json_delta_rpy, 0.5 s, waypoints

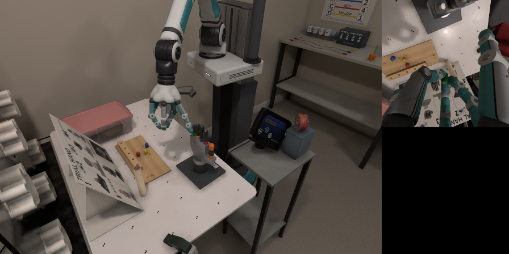R 515 412 249, 23 21 -95, 86 42 30, 10, tips 0 -13 146, 94 -30 144, 7 9 147, -8 11 147, -100 -33 140. Base. Camera 730 1063 743, -35 -72 -60, -89 46 -3

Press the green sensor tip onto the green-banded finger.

{"arm": {"position": {"x": -77.3, "y": 13.8, "z": 22.0}, "rotation": {"roll": -7.9, "pitch": 11.2, "yaw": -16.6}, "grip": 0.00, "thumb": {"thumb_x": 0.0, "thumb_y": 15.5, "thumb_z": -9.9}, "index": {"index_x": 0.6, "index_y": -0.7, "index_z": -0.5}, "middle": {"middle_x": -9.1, "middle_y": -12.1, "middle_z": -9.1}, "ring": {"ring_x": 9.0, "ring_y": -11.7, "ring_z": -8.5}, "little": {"little_x": -0.7, "little_y": -0.2, "little_z": -0.3}}, "base": {"forward": 0.1, "left": 0.0, "turn_left": 0.0}}
